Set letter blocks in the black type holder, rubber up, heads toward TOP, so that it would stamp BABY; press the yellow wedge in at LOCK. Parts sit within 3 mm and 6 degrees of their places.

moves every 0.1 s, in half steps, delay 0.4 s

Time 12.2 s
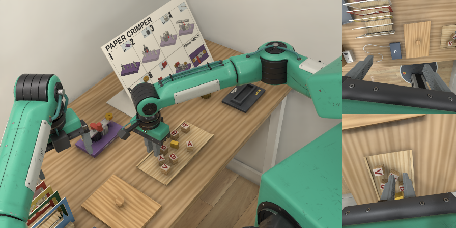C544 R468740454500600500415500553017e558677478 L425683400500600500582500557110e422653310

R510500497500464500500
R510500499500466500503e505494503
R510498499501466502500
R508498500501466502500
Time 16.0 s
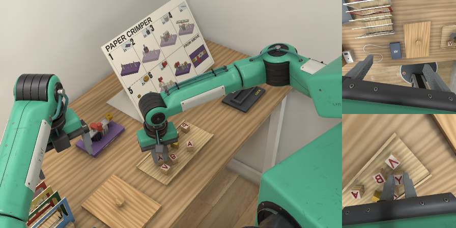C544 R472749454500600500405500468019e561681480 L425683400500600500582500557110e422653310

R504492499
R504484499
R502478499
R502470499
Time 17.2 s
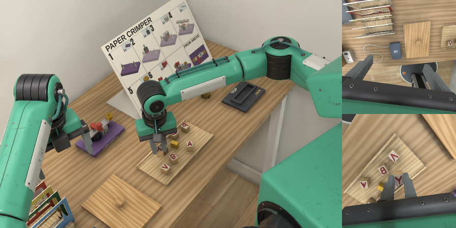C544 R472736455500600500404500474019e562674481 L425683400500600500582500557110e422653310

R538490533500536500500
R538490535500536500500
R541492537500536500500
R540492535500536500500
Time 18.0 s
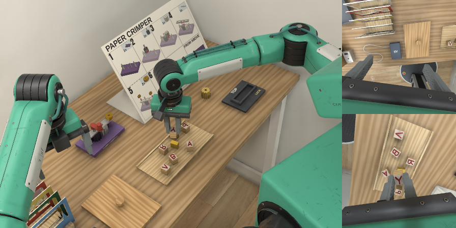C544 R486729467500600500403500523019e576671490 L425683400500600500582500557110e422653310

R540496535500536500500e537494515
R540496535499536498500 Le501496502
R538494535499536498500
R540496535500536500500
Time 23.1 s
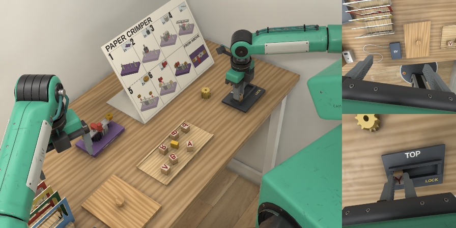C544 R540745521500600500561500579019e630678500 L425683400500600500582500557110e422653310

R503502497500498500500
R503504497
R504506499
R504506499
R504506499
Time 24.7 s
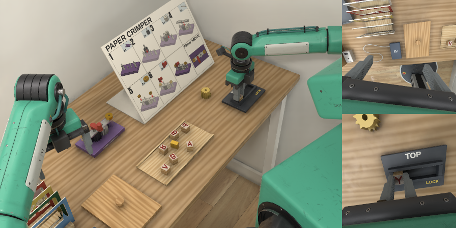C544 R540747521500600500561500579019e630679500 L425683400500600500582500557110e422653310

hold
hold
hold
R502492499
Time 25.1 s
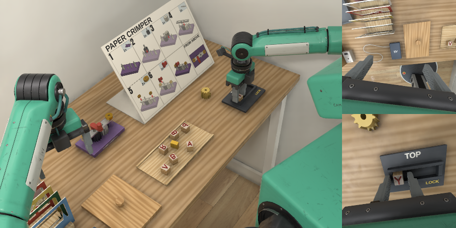C544 R540747521500600500561500579036e630679500 L425683400500600500582500557110e422653310

R502486499
R502474499
R502462499500498500500
R502448499500496500500
R499442498500494500500
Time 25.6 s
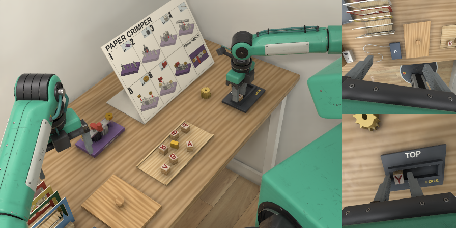C544 R540746521500600500561500579036e631678500 L425683400500600500582500557110e422653310

R488446485500484500500
R475454467500476500500
R462468452500472500500
R456482445500470500500e459488503
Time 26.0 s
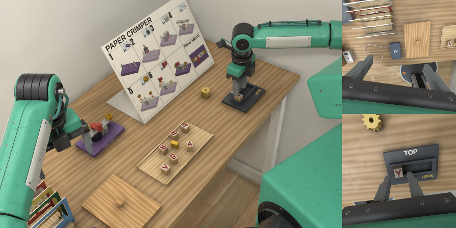C544 R540736521500600500559500581036e631675500 L425683400500600500582500557110e422653310

R453490442500470500500
R456492443500472500500
R456494443500472500500
R454494444500472500500
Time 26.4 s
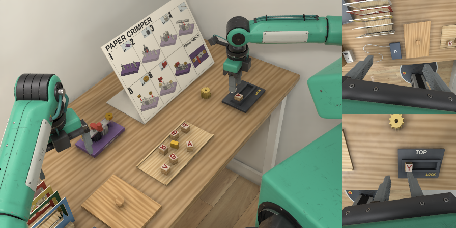C544 R533730512500600500542500591036e626672501 L425683400500600500582500557110e422653310

R454494444500472500500
R456494445500472500500
R456496443498472501500e447498494
R454496444498472501500e444494492
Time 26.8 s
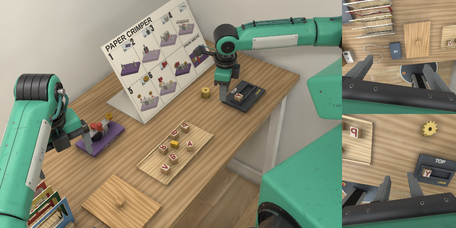C544 R523728501500600501522500597036e616671501 L425683400500600500582500557110e422653310

R456498443500472500500
R456502443500472500500
R454502444501474502500
R454504444501474502500
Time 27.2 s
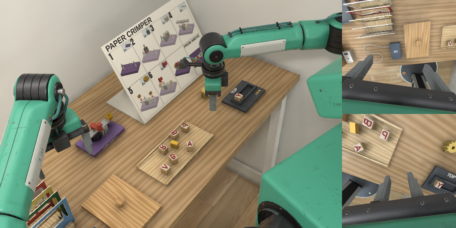C544 R513728489500600500502500600036e605670500 L425683400500600500582500557110e422652310

R454504446500474500500
R452504445500474500500
R452508445500474500500e442502478
R454512446501474502500
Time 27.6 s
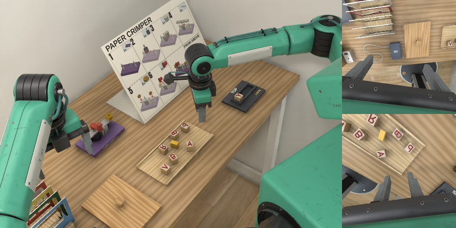C544 R503729477500600500482500598036e594672497 L425683400500600500582500557110e422653310

R456516450501474502500
R458520453500474500500
R464526460500476500500
R470534467501480502500
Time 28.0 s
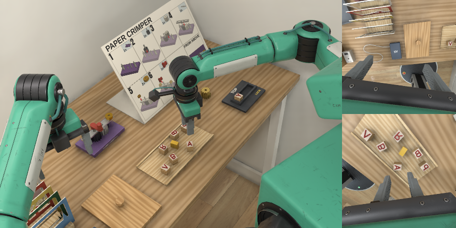C544 R492731466500600500463500593036e581672492 L424683400500600500582500557110e422653310

R481536474499484502500
R490534484500490500500
R495524491500494500500
R500516494
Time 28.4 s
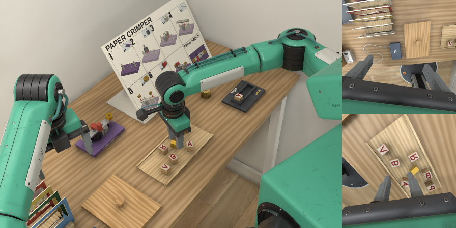C544 R484736457500600500448500585036e572676487 L424683400500600500582500557110e422653310

R504506499
hold
hold
hold
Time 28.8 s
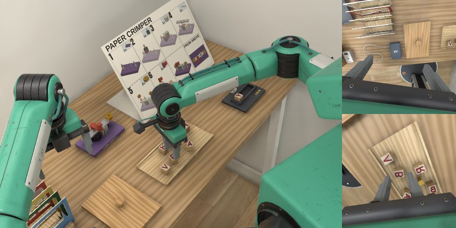C544 R482742455500600500443500582036e569679485 L425683400500600500582500557110e422652310

R502502499
R500506500
R501512502e493502496
R502514501500500500497
R502514499
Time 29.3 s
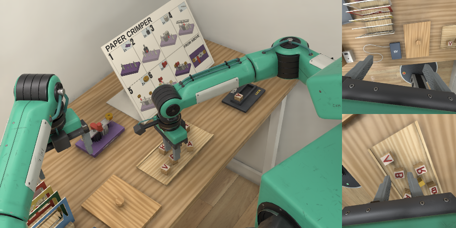C544 R482743455500600500443500582036e570680486 L425683400500600500582500557110e422653310

R501514498
R502512499
R504510499
hold
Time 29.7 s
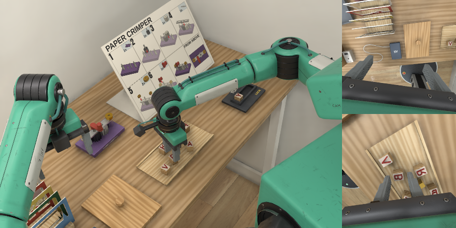C544 R482746455500600500443500583033e569680485 L425683400500600500582500557110e422653310

R502500499
R502498499501500502496
R502498499
hold
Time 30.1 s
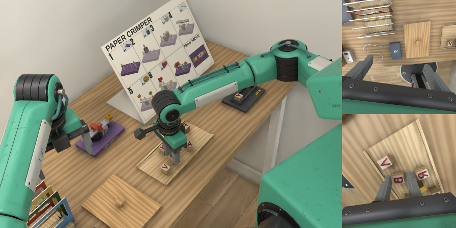C544 R482748455500600500443500582033e569682485 L425683400500600500582500557110e422653310

R502498499500500500496
hold
R502498499500500500496
hold
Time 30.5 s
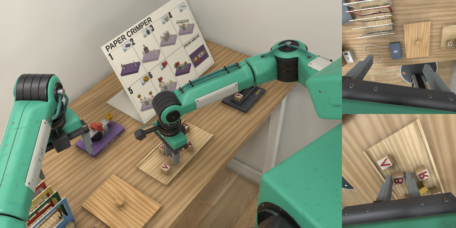C544 R482748455500600500443500582029e569682485 L425683400500600500582500557110e422653310

R504498499500500500496
hold
hold
hold
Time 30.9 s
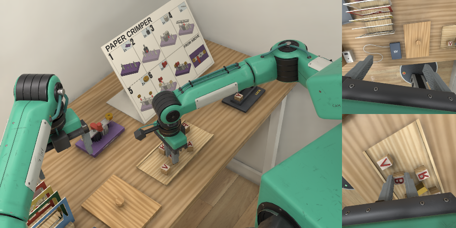C544 R482748455500600500443500582023e569682485 L425683400500600500582500557110e422653310

R502494501
R502492501
R502486501
R504480499
R504474499500502500500
R503470497
R502466499500502500500
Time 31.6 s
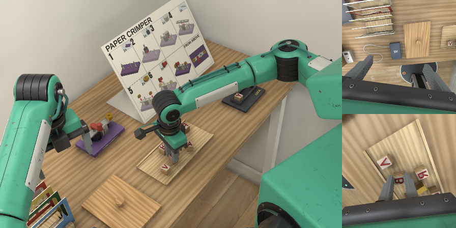C544 R482748455500600500443500582023e569681485 L425683400500600500582500557110e422653310

R502462499500504500500
R502456501500510500500
R505454503500514500500e503474503
R511462511500522500500
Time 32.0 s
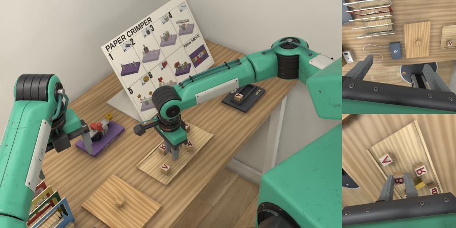C544 R482742455500600500444500583023e570679486 L425683400500600500582500557110e422653310

R520474520500530500500
R525482524500534500500
R528484526500534500500
R529488530500534500500
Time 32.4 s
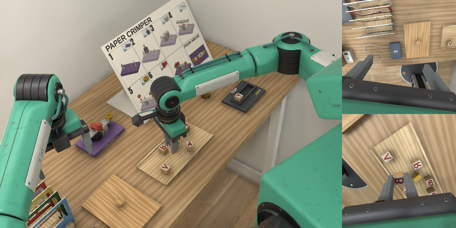C544 R482734456500600500451500587023e571674487 L425683400500600500582500557110e422653310

R531490529500534500500
R531492531500536500500
R529494532500536500500e528496513
R529496532500536500500e526494512
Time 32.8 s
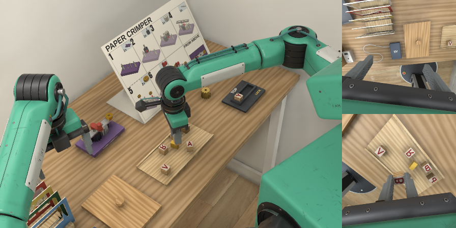C544 R487730461500600500474500596023e577673490 L425683400500600500582500557110e422653310

R529494532500536500500
R531496531500536500500
R531494529500534500500
R533496531500534500500
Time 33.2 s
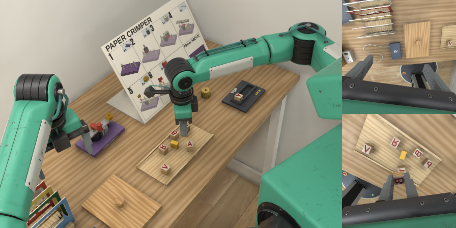C544 R493729468500600500500500600023e583672493 L425683400500600500582500557110e422652310

R531494531500536500500
R532496533500536500500
R533494531500536500500
R533496531500536500500
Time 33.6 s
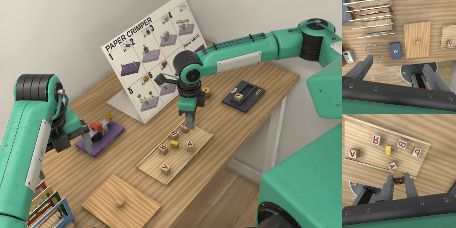C544 R498728474500600500525500597023e590672496 L425683400500600500582500557110e422652310

R531494531500536500500e531492508
R531496531500536500500
R532496533500536500500
R534498532500534500500
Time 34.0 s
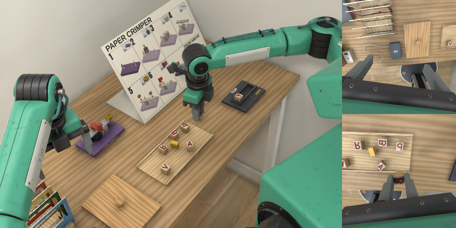C544 R505728481500600500550500587023e598672498 L425683400500600500582500557110e422652310

R534500532500536500500
R532498535500536500500
R530498535500534500500
R532498535500536500500
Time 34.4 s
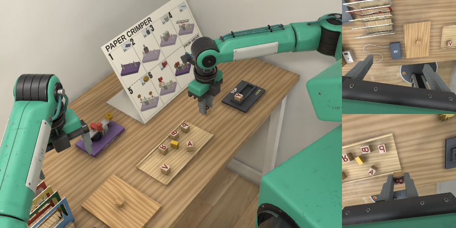C544 R511727488500600500571500571023e605671499 L425683400500600500582500557110e423653310

R532498535502536499500
R534498534502536499500
R534500532500536500500e525496502
R534500534500536500500
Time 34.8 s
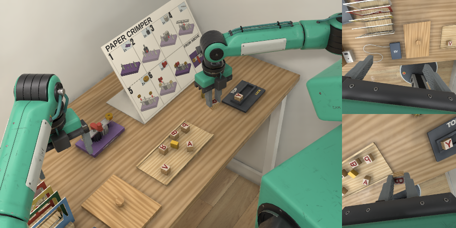C544 R517727495500600500586500550023e611672500 L425683400500600500582500557110e423653310

R532500535501534502500
R534504532501534502500
R534502532500536500500
R534502534500536500500
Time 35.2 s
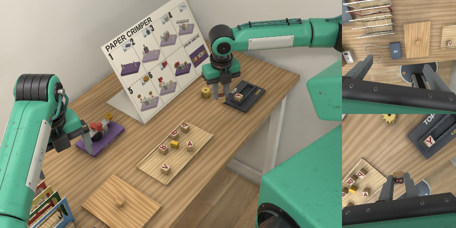C544 R524727502501600500597499526023e618671501 L425683400500600500582500557110e422652310

R534502534500536500500
R534504532500536500500
R532504533500536500500
R530504535500534500500e518498499
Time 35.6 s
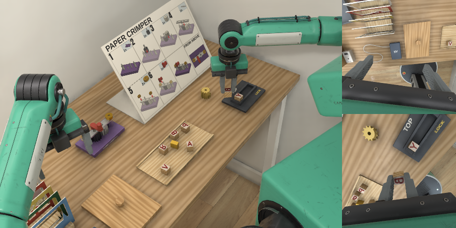C544 R530728510500600500600500500023e624672501 L425683400500600500582500557110e422652310

R530504533502534499500
R529504532502534499500
R529504530500534500500
R526510526500532500500
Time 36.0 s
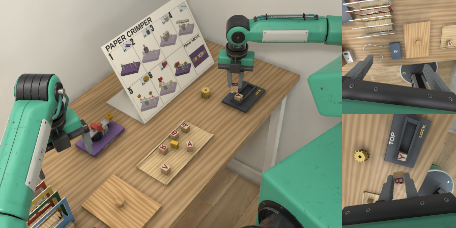C544 R537729517500600500597500474023e629672501 L425683400500600500582500557110e422652310

R522516521500528500500
R514526513500520500500
R505532505500512500500
R500532500500506500500
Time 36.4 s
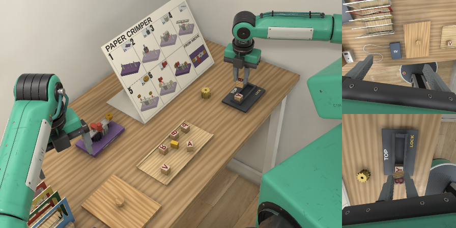C544 R543731524500600500587500451023e633673500 L425683400500600500582500557110e422653310

R500530500501504502500
R500526500
R502518499e496506499
R501512498e494502500
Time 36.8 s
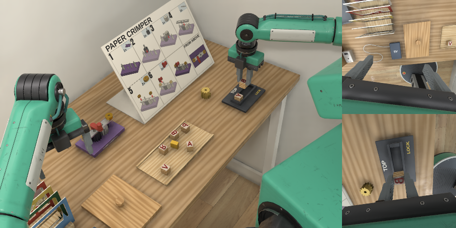C544 R545736526501600500580499440023e634676500 L425683400500600500582500557110e422653310

R501506498e494498502
Re494502502
R502498499
hold
